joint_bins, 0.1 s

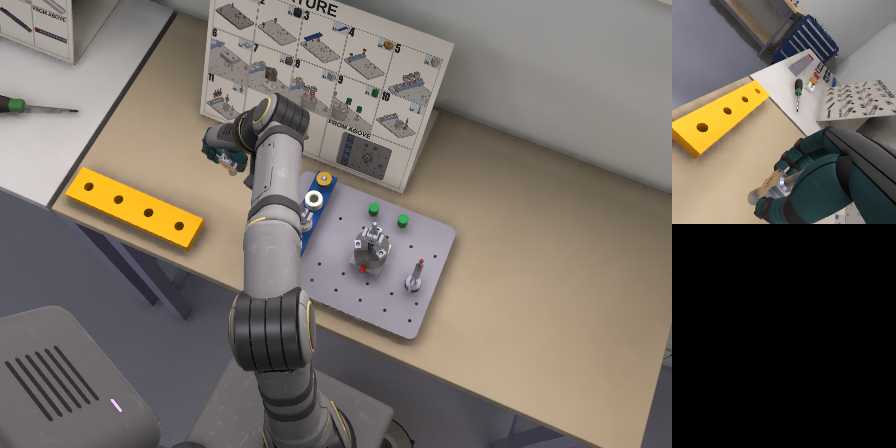R joints -51 16 -23 94 45 59 -80, 394 317 133, 0 0 -100, 0 100 0, 29, tips 14 20 105, 18 61 105, 3 61 105. Torso joints 476. Base. Camera 9 -63 1126, 34 16 -93, 44 -90 1

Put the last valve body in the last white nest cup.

136 127 126 129 128 135 120 45 128 128 128 128 128 128 128 128 128 128 128 128 128
